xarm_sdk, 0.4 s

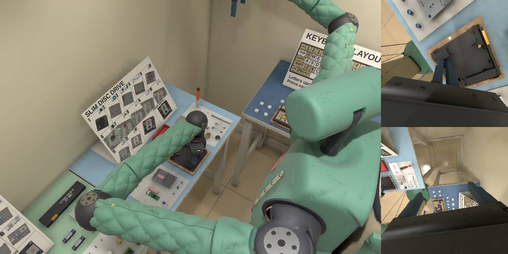R 543 -718 1226, 0 0 -100, 0 -100 0, 110. L 481 -139 831, -5 23 -97, 61 -76 -21, 8. Camera 174 535 1978, 27 -57 -78, -90 -44 0
right.set_servo_cartesian([543.3, -717.9, 1225.7, -179.9, 0.1, 0.0])
right.set_gripper_position(850)
left.set_servo_cartesian([481.3, -138.8, 831.0, -167.6, -5.7, 37.6])
left.set_gripper_position(66)

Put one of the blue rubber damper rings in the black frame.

right.set_servo_cartesian([543.3, -718.0, 1225.6, -179.9, 0.1, 0.0])
left.set_servo_cartesian([481.4, -140.5, 829.6, -167.6, -5.7, 37.6])
left.set_gripper_position(65)
